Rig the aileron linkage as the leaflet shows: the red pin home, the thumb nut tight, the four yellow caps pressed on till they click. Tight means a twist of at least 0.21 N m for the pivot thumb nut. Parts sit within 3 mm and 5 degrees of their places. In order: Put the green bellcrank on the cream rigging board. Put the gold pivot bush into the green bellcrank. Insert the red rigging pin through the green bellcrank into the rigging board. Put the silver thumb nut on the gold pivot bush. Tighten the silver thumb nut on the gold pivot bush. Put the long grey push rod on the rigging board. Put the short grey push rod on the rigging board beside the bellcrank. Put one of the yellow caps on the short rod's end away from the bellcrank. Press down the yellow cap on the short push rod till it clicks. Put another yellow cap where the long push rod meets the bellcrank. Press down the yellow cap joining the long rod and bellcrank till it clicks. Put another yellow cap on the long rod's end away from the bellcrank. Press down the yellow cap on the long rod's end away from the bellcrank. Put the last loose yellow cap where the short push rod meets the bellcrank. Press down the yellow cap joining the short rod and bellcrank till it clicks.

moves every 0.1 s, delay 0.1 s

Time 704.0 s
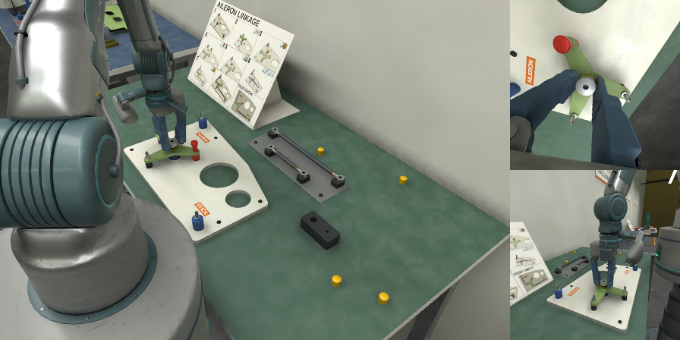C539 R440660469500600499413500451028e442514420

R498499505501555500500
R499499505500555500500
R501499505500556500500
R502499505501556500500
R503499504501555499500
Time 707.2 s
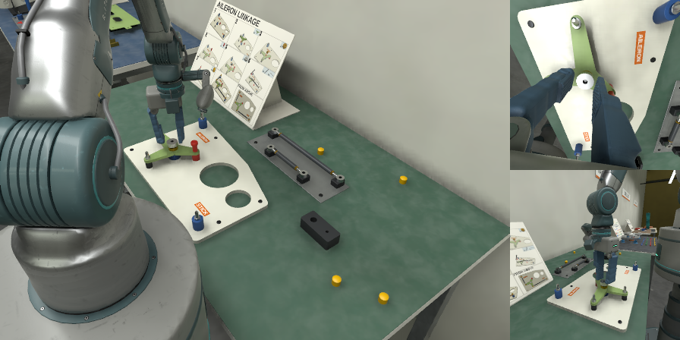C539 R449652472500600500598500521035e448509416

R552489503500493500500
R554496503500492500500
R553500503500492500500
R553500503500492499500
R554500502501491499500
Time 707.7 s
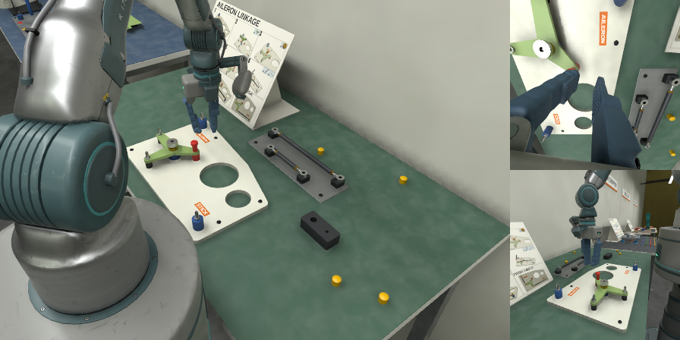C539 R476649474499600500594501534027e464511415

R555501501501491499500
R555501502500492499500
R554503503500492499500
R553503504500492499500
R552503503500492499500
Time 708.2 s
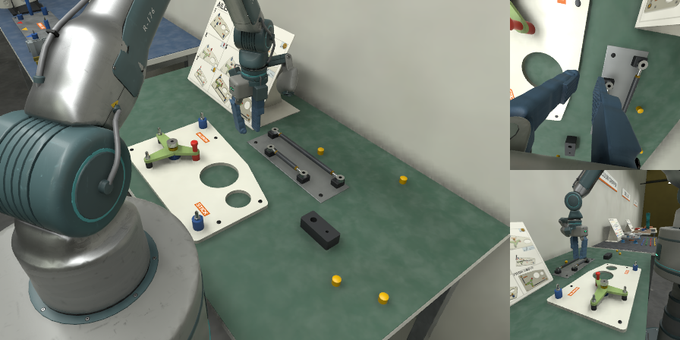C539 R505650476499600500587501549027e480518415

R550503503501493499500
R547504502501494499500
R539508501501496500500
R529511501500498500500
R516512501
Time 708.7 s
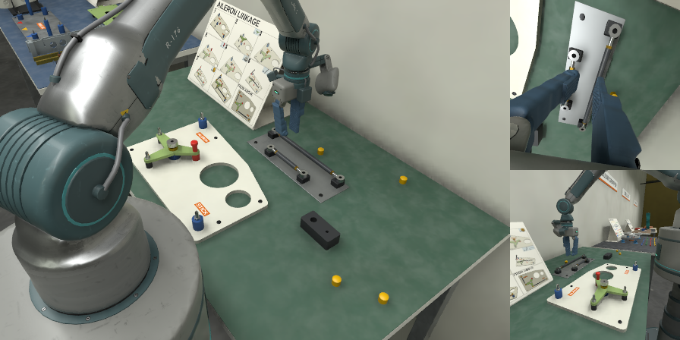C539 R529654478499600500581501558027e492529415

R506510500
R500506498
R499501498501500499500
hold
hold
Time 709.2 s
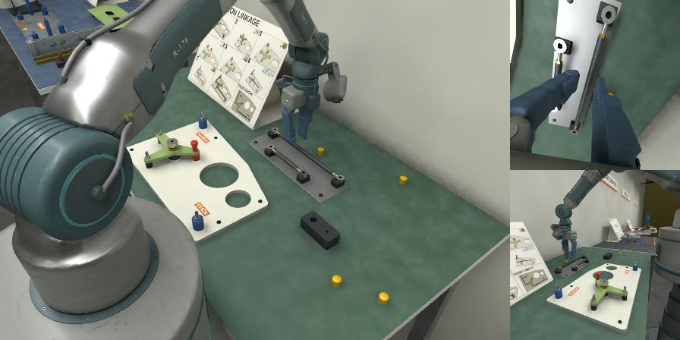C539 R531658478500600500581500558027e493532416

R502509496
R504520493
R502524494
R498519497
R496513497
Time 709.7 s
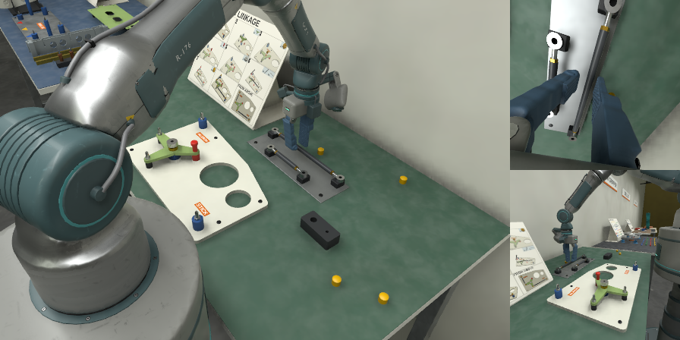C539 R532666477500600500581500558027e495537417

R497507497
R498503497
hold
hold
R500498499500499500473
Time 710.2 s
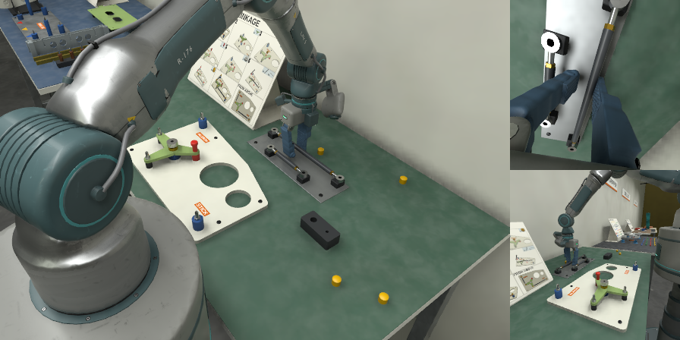C539 R531669476500600500581500558027e495538417

hold
R500499498500500500500
R500499498
hold
hold
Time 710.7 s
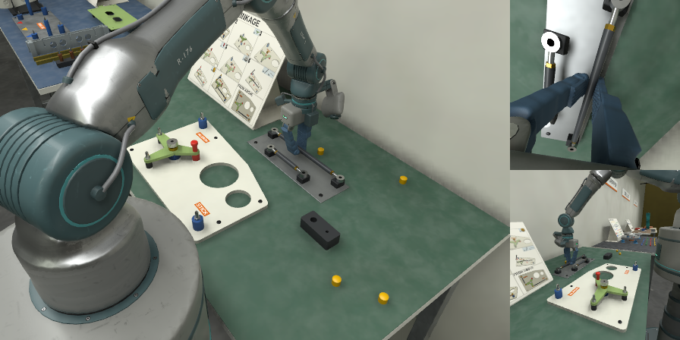C539 R531669476500600500581500559012e495538417

R496484497
R490470495
R477464489
R464471482
R456480478
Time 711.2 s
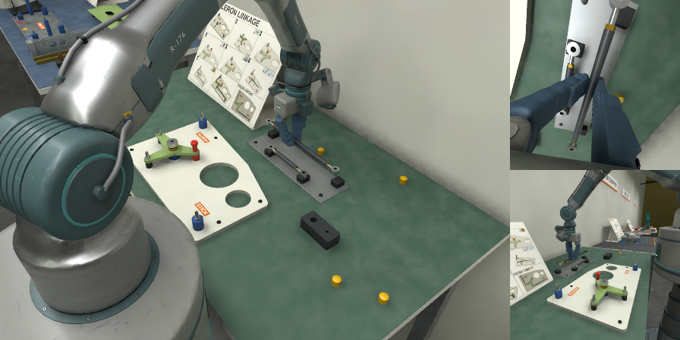C539 R522658472500600501581499559012e489524414

R454488478
R452493478
R451494479
R450494479
R450494478
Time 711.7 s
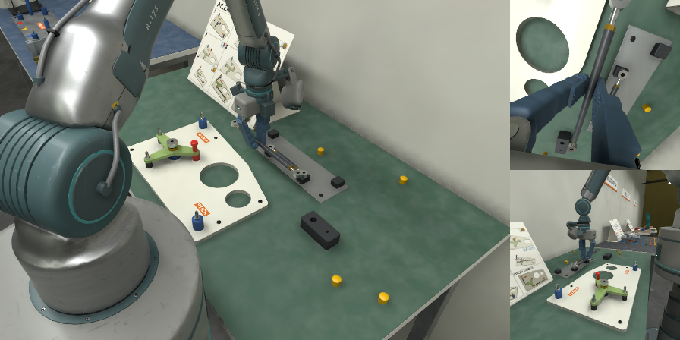C539 R495654460500600500581499559012e476511411

R450494478
R450495478
R450494477
R450494477
R450494477
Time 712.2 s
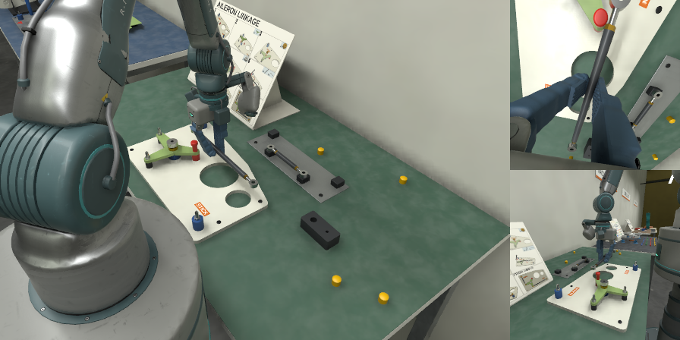C539 R471652450501600500581499559012e461502408

R450496477
R453497479
R457500481
R466506484
R476511488
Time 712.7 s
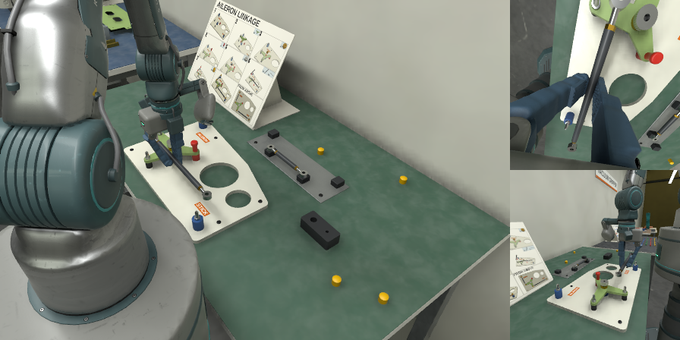C539 R448652440501600500581499559012e446498407

R488512492
R497510497
R500505498
R500501499
hold
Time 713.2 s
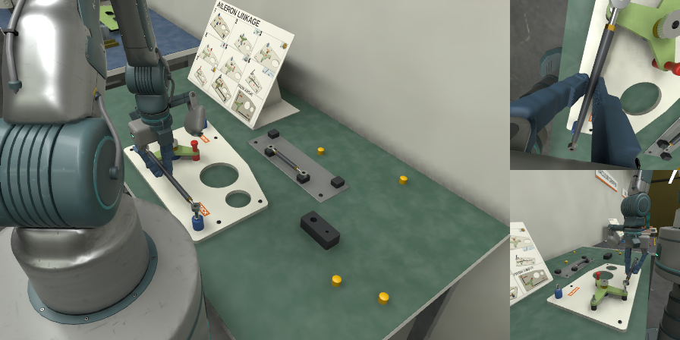C539 R445657438500600500581500559012e445502410

hold
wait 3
R501500499500501500500
R501503500
R501504500
R500505499
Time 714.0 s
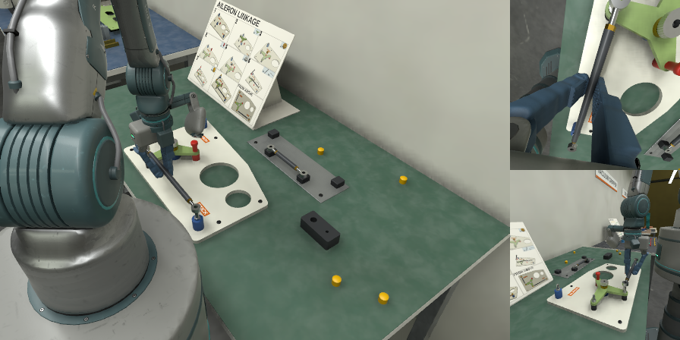C539 R445659439500600500582500558012e445503411

R500505498
R500504498
R500502499
hold
hold
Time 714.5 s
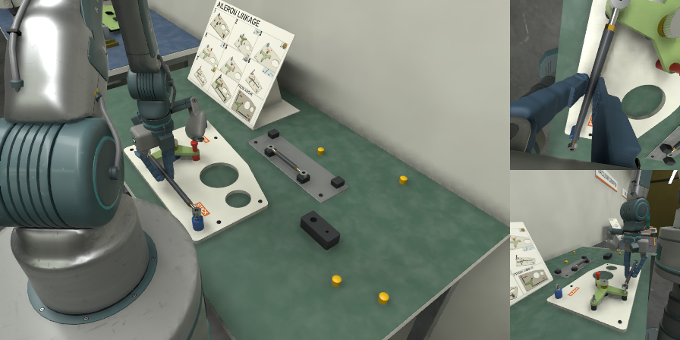C539 R445661439500600500581500558012e445505413

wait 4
R500502499
R500505499
R500507499
R500505500
R500502500
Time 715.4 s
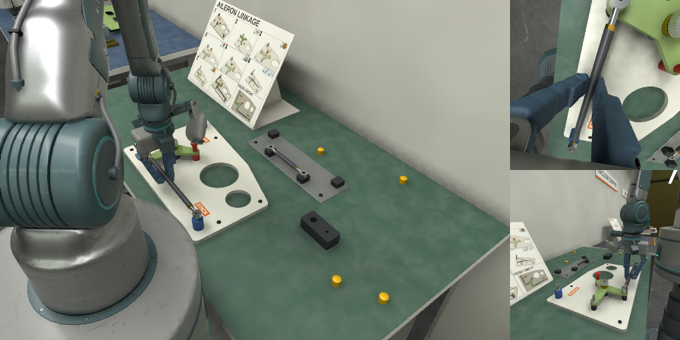C539 R445664439500600500581500558012e445507415

hold
hold
R500501499500501500515
R500501499500501500509
hold
hold
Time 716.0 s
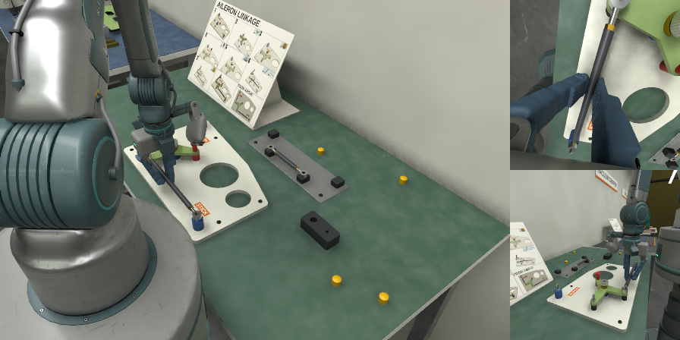C539 R445664439500600500582500558021e445508415

hold
hold
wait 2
R501497500
R502493501
R502481500
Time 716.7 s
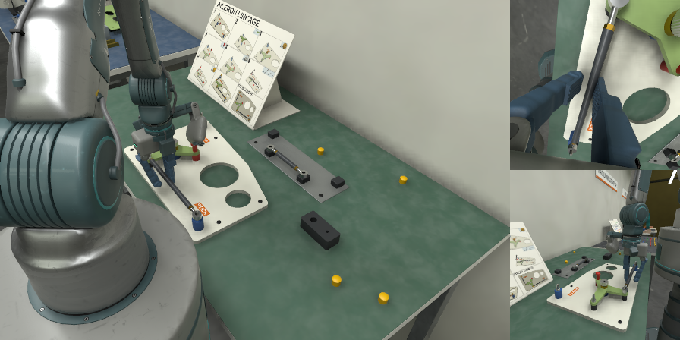C539 R446664439500600500582500557021e445507414

R504470499
R517468504
R532473509500499500506
R544484513
R549494514
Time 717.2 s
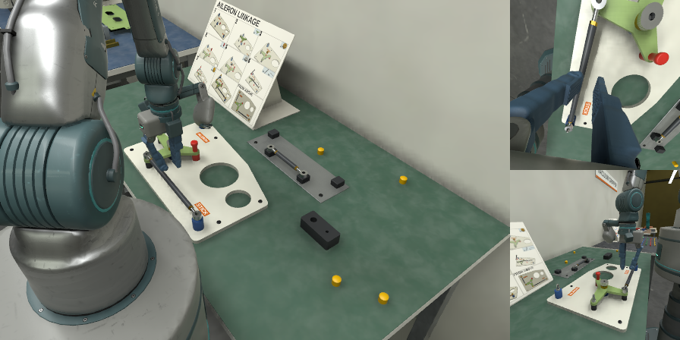C539 R455651442499600500581500558026e453498406

R551499514
R551499514
R551499514
R551499515
R552499515
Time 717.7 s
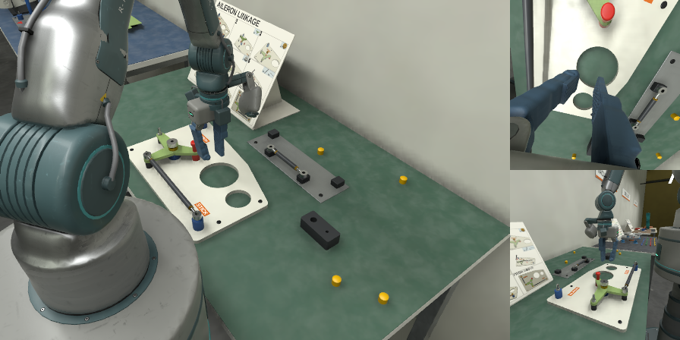C539 R482651451499600500581501558027e469503407

R553501514
R552501514
R549501514
R547501514
R544503513
